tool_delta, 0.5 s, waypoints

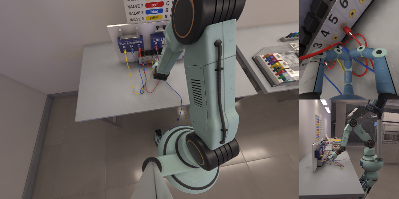R 64 622 526, 1 66 75, 26 72 -64, 2, tips 0 -6 129, 10 2 132, -10 3 132. Base. Head -9 68. Camera 661, 0 93 37, 100 0 0

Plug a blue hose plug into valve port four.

R502489511494510509498t500504497i488496492m512496491 B500500500
